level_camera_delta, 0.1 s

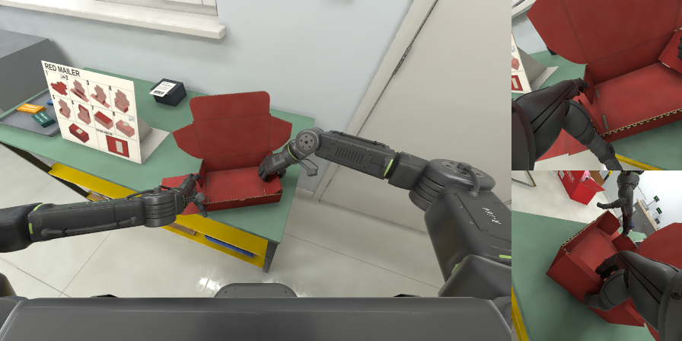R 57 556 363, -1 100 9, -99 0 -14, 30, tips 13 18 104, 17 61 105, 3 61 105, -11 61 102, -23 58 92. L -167 550 289, 36 93 9, 30 -2 -95, 81, tips 12 31 89, 18 -110 90, 3 -111 91, -11 -111 88, -26 -105 70. Base. Head 0 54. Camera 1364, 0 81 58, 100 0 0

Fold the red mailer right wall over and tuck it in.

R503503500500500500484t501506499i500495499m500498499l500499500 L500501500499500499500t500500500i493498497m504506504r500500500 B500500500 E500500
